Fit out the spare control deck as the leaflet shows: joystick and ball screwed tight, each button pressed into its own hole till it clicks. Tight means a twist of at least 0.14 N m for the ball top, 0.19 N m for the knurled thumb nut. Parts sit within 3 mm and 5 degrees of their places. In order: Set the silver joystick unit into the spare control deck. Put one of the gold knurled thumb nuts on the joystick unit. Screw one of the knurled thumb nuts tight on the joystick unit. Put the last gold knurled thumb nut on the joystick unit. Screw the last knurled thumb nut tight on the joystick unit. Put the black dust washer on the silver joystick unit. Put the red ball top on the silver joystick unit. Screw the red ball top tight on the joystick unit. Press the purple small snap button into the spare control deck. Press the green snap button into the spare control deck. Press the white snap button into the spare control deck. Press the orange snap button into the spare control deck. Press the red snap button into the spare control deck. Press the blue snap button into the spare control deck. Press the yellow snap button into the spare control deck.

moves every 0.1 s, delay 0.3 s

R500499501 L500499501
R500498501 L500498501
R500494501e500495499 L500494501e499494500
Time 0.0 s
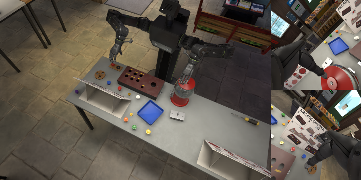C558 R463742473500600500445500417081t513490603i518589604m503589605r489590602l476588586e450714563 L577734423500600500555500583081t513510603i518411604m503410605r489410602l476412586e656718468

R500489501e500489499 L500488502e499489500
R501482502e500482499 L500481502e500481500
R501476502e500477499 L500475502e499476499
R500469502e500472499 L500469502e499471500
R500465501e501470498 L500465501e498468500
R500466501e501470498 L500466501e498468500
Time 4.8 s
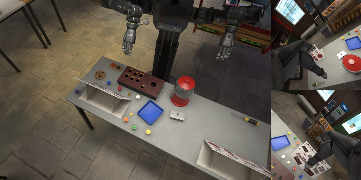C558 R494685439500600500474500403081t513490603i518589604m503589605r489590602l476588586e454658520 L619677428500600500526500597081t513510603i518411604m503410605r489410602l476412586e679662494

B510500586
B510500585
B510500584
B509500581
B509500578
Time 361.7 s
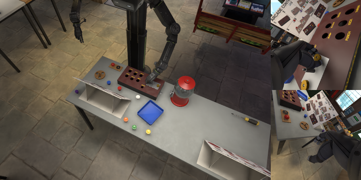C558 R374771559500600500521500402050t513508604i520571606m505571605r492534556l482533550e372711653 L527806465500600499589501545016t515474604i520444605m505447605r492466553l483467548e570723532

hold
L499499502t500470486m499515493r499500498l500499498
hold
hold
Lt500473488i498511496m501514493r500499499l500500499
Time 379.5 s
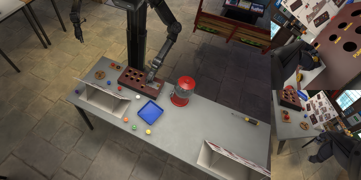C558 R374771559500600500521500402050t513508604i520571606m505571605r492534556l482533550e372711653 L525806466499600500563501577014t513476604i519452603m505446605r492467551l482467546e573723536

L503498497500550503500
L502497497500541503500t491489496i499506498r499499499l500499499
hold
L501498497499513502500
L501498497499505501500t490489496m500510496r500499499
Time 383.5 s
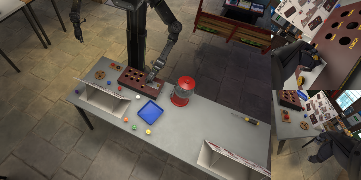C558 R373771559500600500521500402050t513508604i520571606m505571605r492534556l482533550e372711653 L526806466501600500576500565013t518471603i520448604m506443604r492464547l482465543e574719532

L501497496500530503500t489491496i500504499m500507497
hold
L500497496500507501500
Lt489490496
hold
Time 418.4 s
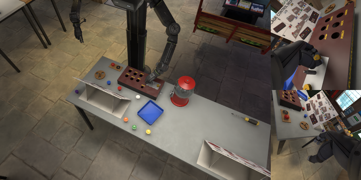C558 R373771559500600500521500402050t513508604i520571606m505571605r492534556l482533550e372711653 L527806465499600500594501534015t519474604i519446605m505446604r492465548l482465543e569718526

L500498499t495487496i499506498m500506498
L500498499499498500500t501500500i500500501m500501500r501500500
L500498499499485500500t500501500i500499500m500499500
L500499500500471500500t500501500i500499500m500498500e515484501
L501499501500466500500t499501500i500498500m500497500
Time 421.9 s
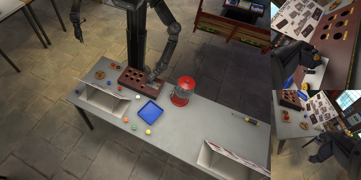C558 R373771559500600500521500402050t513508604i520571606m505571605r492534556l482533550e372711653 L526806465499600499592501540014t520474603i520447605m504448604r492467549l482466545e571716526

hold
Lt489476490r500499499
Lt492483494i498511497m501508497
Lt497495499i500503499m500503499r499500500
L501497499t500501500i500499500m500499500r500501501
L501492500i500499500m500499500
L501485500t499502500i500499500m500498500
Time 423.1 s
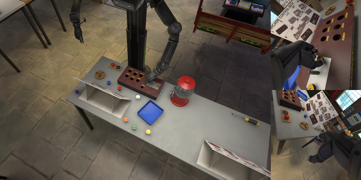C558 R374771558500600500521500402050t513508604i520571606m505571605r492534556l482533550e372711653 L527801464498600499594502533020t520477604i521444606m504445605r492466548l482465543e571715525

Lt497501501m501499501r500501503l500500503
Lr500500502l501501503
Lr500499503
Lt499500500r500500502l500500501
Lr500500502l500500501e499506504
Le498513509
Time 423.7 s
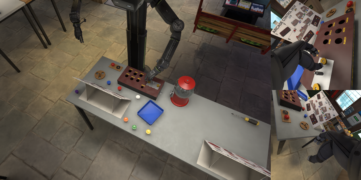C558 R373771559500600500521500402050t513508604i520571606m505571605r492534556l482533550e372711653 L526796464499600499594502533032t514483605i520438606m505439605r492467553l482467548e575710525

Le497521515
Le495526518
Le492529520
Le488531521
Le484533521
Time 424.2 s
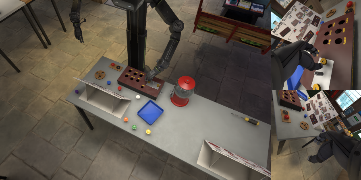C558 R373771559500600500521500402050t513508604i520571606m505571605r492534556l482533550e372711653 L526796464498600499594502533032t513483605i520438606m505439606r492466556l482467550e574713527

L501500501e480534521
Le478532519
L501500501
hold
hold
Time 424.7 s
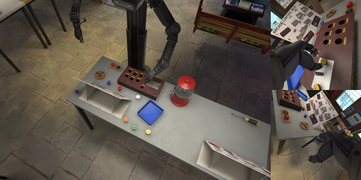C558 R373771559500600500521500402050t513508604i520571606m505571605r492534556l482533550e372711653 L526796464498600499595502533032t513483605i520438606m505439606r492466556l482467550e570725535

hold
hold
hold
Lt500501500i500499500m500500499
Lt500506501i499492501m499507496
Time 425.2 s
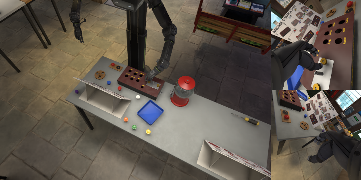C558 R373771559500600500521500402050t513508604i520571606m505571605r492534556l482533550e372711653 L526796465499600499594502533032t513483605i520438606m505439606r492466556l482467550e566730538

Lt499516501i496482501m499521481
Lt500523499i496478499m500522468
Lt500521498i495481497m499515465
Lm500505480
Li497496498m501501490
Lm501500495
hold
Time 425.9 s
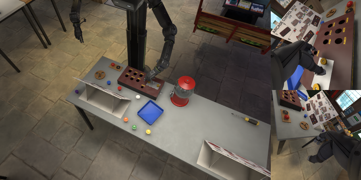C558 R373771559500600500521500402050t513508604i520571606m505571605r492534556l482533550e372711653 L526796465499600499594502533053t513505605i516415605m504462574r492466556l482467550e566730538

Li500499500
L497500504t500492500i500509499
L490500509500499500500t500488496i500517490
L480501517500498500500t500485490i500516488
L469502526500497500500t500487487i500511489
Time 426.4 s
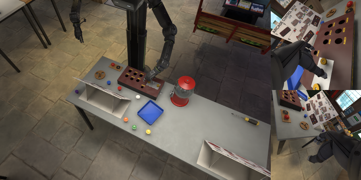C558 R373771559500600500521500402050t513508604i520571606m505571605r492534556l482533550e372711653 L526796465499600499594502533060t513510603i513411604m505463562r492466556l482467550e566730538

L458503534500496500500t500488490i500503495
L449504540500495500500t500496495i500504498e495516525
L443504544500495500500t500499499i500501500e490519527
L441504548500495500500t500499500i500505500r499500499l500500499e485521529
L440503549500495500500i500503500
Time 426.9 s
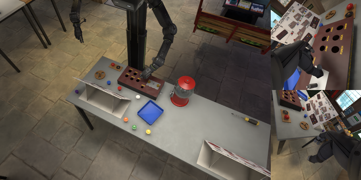C558 R373771559500600500521500402050t513508604i520571606m505571605r492534556l482533550e372711653 L516797472499600499593501536028t513488591i513432591m505463562r492466556l482467550e567732543

L439504549500495501500t500499500i500501500
L439503548500494501500t500503500i499496500l500500501
L440504549500494501500i499495500r500500501
L441504549500494500500
L441504550500495500500e457520539
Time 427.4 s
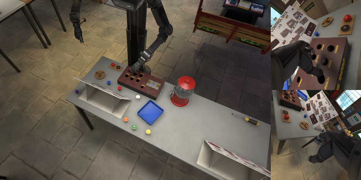C558 R373771559500600500521500402050t513508604i520571606m505571605r492534556l482533550e372711653 L493799490500600500591500542025t513487591i513436591m505463562r491466555l482467549e561740553

L443504548500495500500i500499500
L446505544500495500500e459513531
L452508538500496500500e469508518
L459511530500496500500e478505506
L470513522e485503499
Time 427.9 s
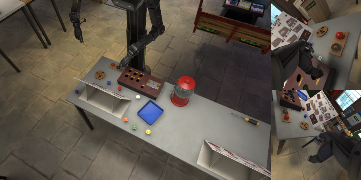C558 R373771559500600500521500402050t513508604i520571606m505571605r492534556l482533550e372711653 L470801508500600500587500549031t513490591i513431591m505463562r491466556l482467550e547748567

L480513514e492502496
L490511509500499500500e497501495
L495508505e501500493
Le503499493
hold
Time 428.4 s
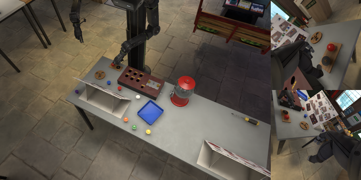C558 R373771559500600500521500402050t513508604i520571606m505571605r492534556l482533550e372711653 L456806518500600500585500553031t513490591i513431591m505463562r491466556l482467550e537750570

hold
hold
hold
hold
hold
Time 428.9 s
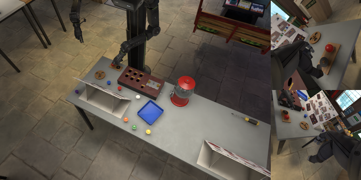C558 R373771559500600500521500402050t513508604i520571606m505571605r492534556l482533550e372711653 L455807518501600500585500553031t513490591i513431591m505463562r491466556l482467550e538750568

L502500500
L502500499
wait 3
L501505498
L501511496
L500518495500500501500
L499523495
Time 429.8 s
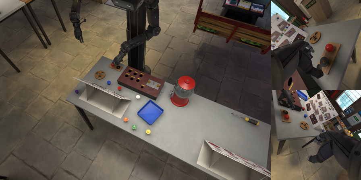C558 R373771559500600500521500402050t513508604i520571606m505571605r492534556l482533550e372711653 L456807518501600500585500553031t513490591i513431591m505463562r491466556l482467550e538750568

L500524496e495500490
L500523498e498500487
L501520499e499499488
L501516500e498500492
L502513500e497500496
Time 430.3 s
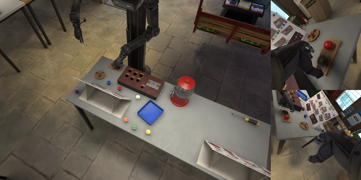C558 R373771559500600500521500402050t513508604i520571606m505571605r492534556l482533550e372711653 L455815516500600500585500553031t513490591i513431591m505463562r491466556l482467550e536750566

L502509500e497500498
L501506501e498500499
L501504501
hold
hold
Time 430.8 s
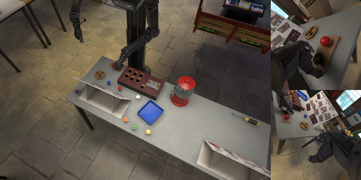C558 R373771559500600500521500402050t513508604i520571606m505571605r492534556l482533550e372711653 L455821516500600500585500553031t513490591i513431591m505463562r491466556l482467550e535750563

hold
Lt500498500i500503500
Lt501495500i501505500
hold
Lt501495500i501505500
Li500505500
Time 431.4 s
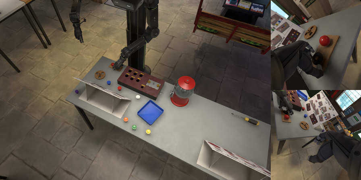C558 R373771559500600500521500402050t513508604i520571606m505571605r492534556l482533550e372711653 L455822516500600500585500553029t513490591i513432591m505463562r491466556l482467550e535750563

Li500505500
Lt499501500i500501500r500500499l500500499
Lm500500499
Lm500500498r500500498l501500498
Lt500498499i500502499
hold
